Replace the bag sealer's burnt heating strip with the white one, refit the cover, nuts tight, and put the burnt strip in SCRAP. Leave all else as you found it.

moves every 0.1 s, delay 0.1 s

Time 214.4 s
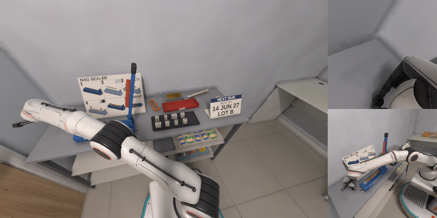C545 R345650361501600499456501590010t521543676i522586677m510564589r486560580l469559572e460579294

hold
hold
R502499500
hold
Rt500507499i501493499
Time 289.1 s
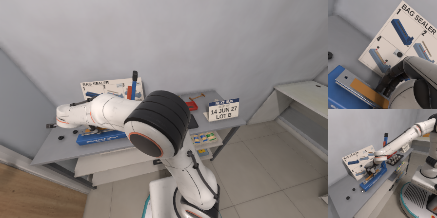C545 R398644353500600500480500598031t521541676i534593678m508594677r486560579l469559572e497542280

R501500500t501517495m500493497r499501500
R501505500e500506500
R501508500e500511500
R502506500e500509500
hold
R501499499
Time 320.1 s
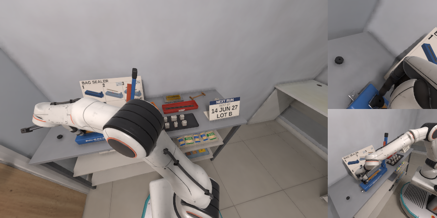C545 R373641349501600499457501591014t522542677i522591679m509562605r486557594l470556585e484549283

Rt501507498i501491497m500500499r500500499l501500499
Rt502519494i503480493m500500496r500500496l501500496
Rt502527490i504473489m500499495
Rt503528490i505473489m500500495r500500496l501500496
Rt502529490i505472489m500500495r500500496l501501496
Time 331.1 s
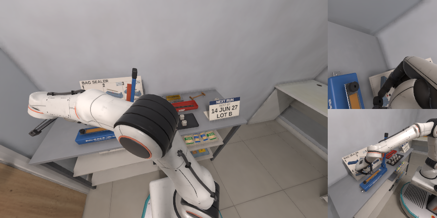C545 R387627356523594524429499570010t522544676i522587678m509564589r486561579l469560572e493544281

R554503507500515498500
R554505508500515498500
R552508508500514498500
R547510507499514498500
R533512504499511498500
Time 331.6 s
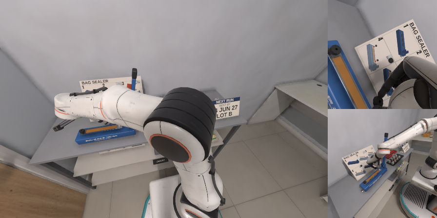C545 R416629359529594517451500587010t522544676i522587678m509564589r486561579l469560572e507538277

R520513502500507498500
R509509501
hold
hold
hold
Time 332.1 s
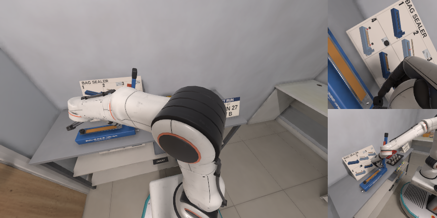C545 R426634360532594513461501592010t522544676i522587678m509564589r486561579l469560572e509537276

R500503498
R498507496
R499508497
R500505498
R501504499
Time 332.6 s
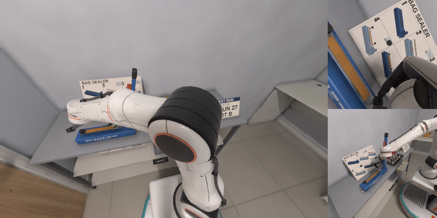C545 R425637359532594513461501592010t522544676i522587678m509564589r486561579l469560572e508538277

R501504499
R501504499
R500502499
R501502499
hold
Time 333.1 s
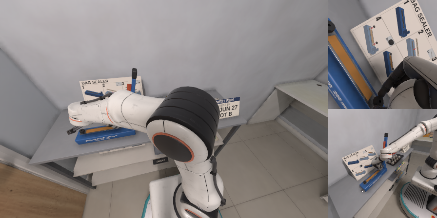C545 R425639359532594513461501592010t522544676i522587678m509564589r486561579l469560572e507538277

hold
R502501500
R503500501
hold
R502500501
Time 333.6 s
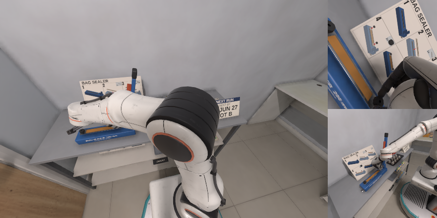C545 R425638359532594513461501592010t522544676i522587678m509564589r486561579l469560572e507538277

R501501501
hold
R502501499
R502501499
R501500499
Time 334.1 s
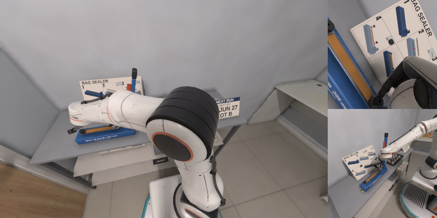C545 R425639359532594513461501592010t522544676i522588678m509564589r486561579l469560572e507538277

hold
hold
hold
R501500499
hold
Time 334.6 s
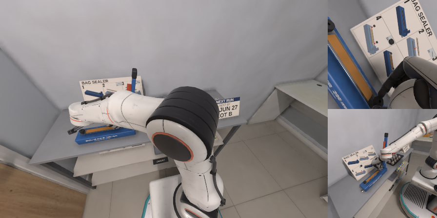C545 R425639359532594513461501592010t522544676i522588678m509564589r486561579l469560572e507538277

R501501499
R501501499t501509498i501488496
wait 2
Rt501505499i501494499
Rt500501500i500500501
Rt500499500i500501500
Rt500498500i500501500
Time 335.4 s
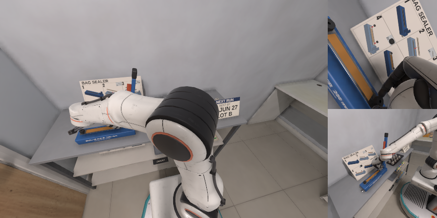C545 R425640359532594513461501592012t521544677i522589679m509564589r486561579l469560572e507538277

Rt500497500i500501499
Ri500502500
Rt500497500i499505499m500498506r500498505l501498504
Rm500499506l500498504
Ri500502500m499498511r500497509l501497508
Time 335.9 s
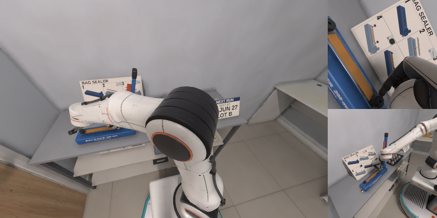C545 R425640359532594513461501592017t521540677i521593678m509563592r486560582l469558574e507538277

Rm499500506r500499506l500499505
R501500500m499501506r500500505l500500504
Rm500500503r500500503l500500502
R502501497m500500503r500500503l501500502
R505501492m500500503r500500503l501500502
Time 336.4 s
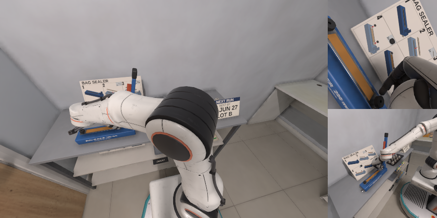C545 R425640359532594513461501592018t521539677i522595678m509562602r486558591l469557581e507538277

R512501491m500500503r500499502l501500502
R522500494m500500503r500499502
R518501507i500494499l500499501
R500500527i500491498l500499501
R485499526
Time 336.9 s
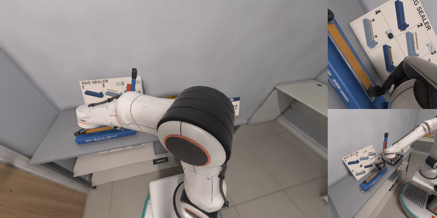C545 R431641359532594513461501592018t521539677i522595678m509562605r486557594l469556584e511536275

R482499502i499499500
R480498488i500501500
R475497492t504503500
R483498488t505505499
R503498472t504507499
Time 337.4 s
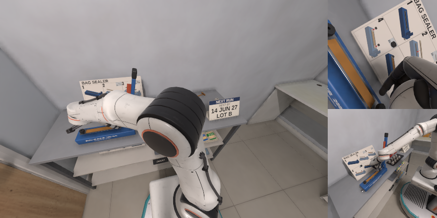C545 R420641361532594513461501592021t520535677i522594678m509562606r486557594l469556584e503539279

R518498474t501502499
R521498498
R522500512t499499500
R530501508
R521501510i499492499
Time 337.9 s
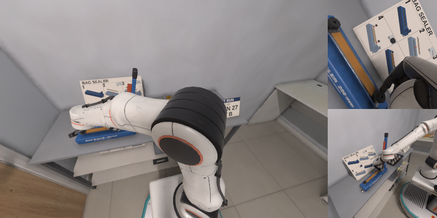C545 R429640356532594513460501592021t522539676i522601679m509562606r486557594l469556584e510537275

R499500527i500490499
R483500526i500496500
R482500502i499500500
R481498488i500501500
R475498492i500501500
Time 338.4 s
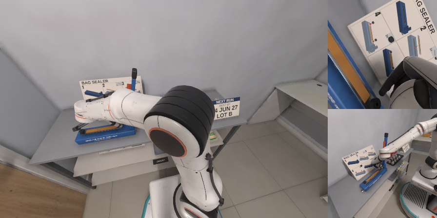C545 R426641362533594512461502592021t517535677i521593678m509562605r486557594l469556584e506538279

R482499490t505506500
R503498474t504508499
R518498475t501503500
R520498498t499500500
R520500511500500500500t499499500
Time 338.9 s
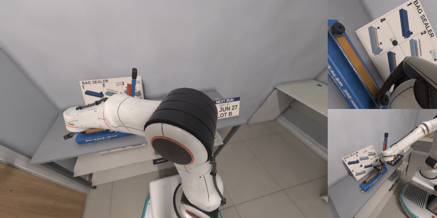C545 R424640354532594514460500592017t522540677i522595678m509562606r486557594l469556584e506538276

R529501507t499499500
R522500510i499495499
R500499527i500493499
R484499526
R482499502i500499500
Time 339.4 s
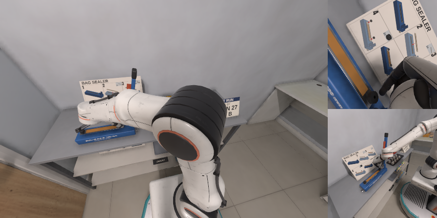C545 R429641364532594513461501592018t521539677i521594678m509562605r486557594l469556584e509537277

R481497487i500501500
R475497491t505503500
R481498488t506507499
R500499471t505509499
R517499473t501503499
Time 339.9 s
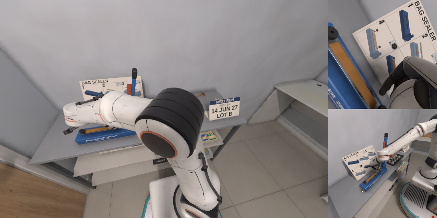C545 R420640358533594513461501592018t522539677i522594678m509562606r486557594l469556584e502540279

R521499498t499499500
R523501512
R529502507
R522501510i499494499
R501500527i500491498
